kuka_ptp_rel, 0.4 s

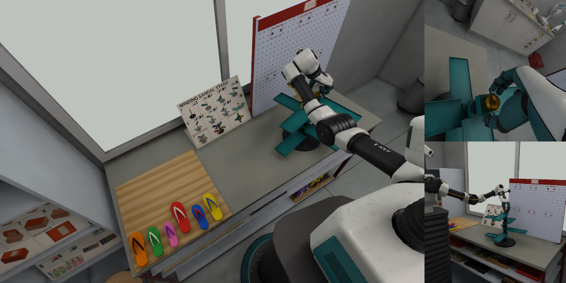R joints 62 3 43 -37 -110 91, 594 -366 333, 0 1 -100, -26 -97 -1, 44, tips 15 17 124, 24 76 126, 6 76 125, -10 41 65, -22 40 58. Torso joints 460. Base. Camera 9 286 1025, 60 -11 -79, -33 -93 -12

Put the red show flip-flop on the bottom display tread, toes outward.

PTP_REL {A1 1.36, A2 0.16, A3 0.89, A4 -0.55, A5 -1.10, A6 -2.10}
GRIP(48.1)
SET_thumb({thumb_x 0.5, thumb_y -1.4, thumb_z -0.4})
SET_index({index_x 0.0, index_y 3.1, index_z 0.0})
SET_middle({middle_x 0.0, middle_y 1.9, middle_z 0.0})
SET_ring({ring_x 0.0, ring_y -1.1, ring_z 0.6})
SET_little({little_x 0.9, little_y -1.1, little_z 0.5})
